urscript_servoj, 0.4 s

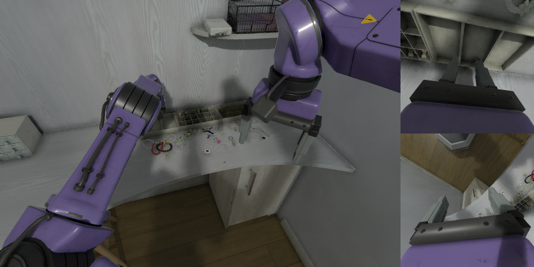R joints 142 4 69 79 109 109 -151, 421 53 329, 0 0 -100, 0 100 0, 94. L joints 110 11 -39 53 48 -50 17, 644 572 56, 27 26 -93, -69 72 0, 41. Torso joints 630. Camera 123 42 602, 64 36 -68, 49 -87 0
servoj([2.4767, 0.0752, 1.2030, 1.3759, 1.8939, 1.8958, -2.6342]) # right
rq_move(0) # right
servoj([1.9145, 0.1953, -0.6734, 0.9182, 0.8362, -0.8810, 0.2883]) # left
rq_move(143) # left
set_torso([0.630])

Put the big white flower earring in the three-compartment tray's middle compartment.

servoj([2.4764, 0.0742, 1.2031, 1.3747, 1.8939, 1.8957, -2.6343]) # right
servoj([2.1137, -0.0392, -0.5808, 1.3151, 0.8131, -0.7048, 0.1568]) # left
